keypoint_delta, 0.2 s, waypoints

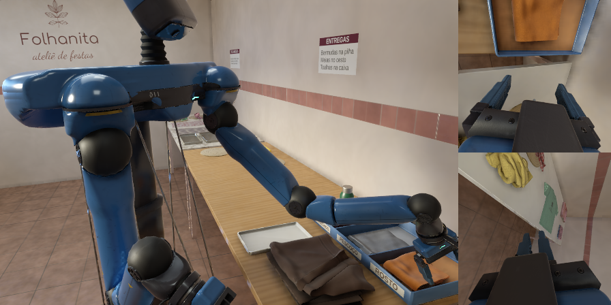R 22 444 402, 76 53 -38, 48 -85 -23, 18. L 570 574 768, 44 89 12, 88 -45 13, 94. Base. Camera 720, -1 28 96, 100 4 0

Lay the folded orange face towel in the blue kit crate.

R500500500492515504508486496 L486488505505495497507500499
